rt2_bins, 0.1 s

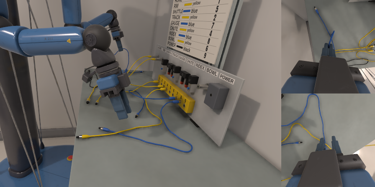R 526 -200 107, 43 0 -91, 0 -100 0, 26. L 248 535 174, 34 8 -94, 22 -98 0, 4. Base. Camera 652 -641 362, -17 91 -38, 97 23 12

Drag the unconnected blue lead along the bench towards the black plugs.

0 128 128 128 128 128 128 185 135 125 130 127 131 138 255 128 128 128
